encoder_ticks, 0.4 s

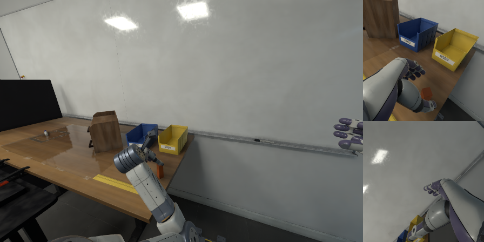R joints 53 22 -12 130 -130 68 -76, 496 -56 386, 17 98 6, 98 -17 8, 96, tips 15 -12 123, 21 106 124, 4 106 125, -13 107 122, -28 104 102. L joints 42 -5 48 140 -19 -109 23, 434 470 116, 67 -13 -73, -19 -98 0, 68, tips 15 -6 125, 21 -88 126, 4 -89 125, -12 -88 122, -28 -91 109. Torso joints 631. Base. Camera 122 59 485, 73 60 -32, 63 -77 0
2649,2297,1917,3525,565,2825,1189,96,15,-12,123,21,106,124,4,106,125,-13,107,122,-28,104,102,2531,1987,2599,3640,1833,813,2305,68,15,-6,125,21,-88,126,4,-89,125,-12,-88,122,-28,-91,109,631,0,0,2048

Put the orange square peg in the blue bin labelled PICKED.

2650,2297,1916,3524,565,2825,1190,96,15,-12,123,21,106,124,4,106,125,-13,107,122,-28,104,102,2385,1980,2587,3619,1932,913,2415,59,15,-9,124,21,-86,126,4,-85,125,-12,-86,122,-27,-88,110,630,0,0,2048
